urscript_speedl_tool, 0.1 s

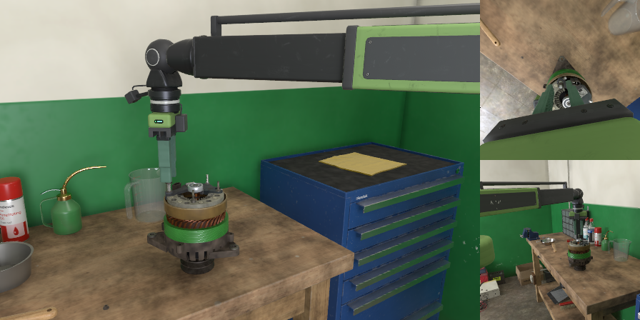R -161 256 817, 0 100 0, 6 0 100, 31. Camera 493, 0 26 97, 100 -1 0

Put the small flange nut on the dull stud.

speedl(in_tool([0.000, 0.001, -0.033, 0.00, 0.00, 0.00]), a=5)
rq_move(184)
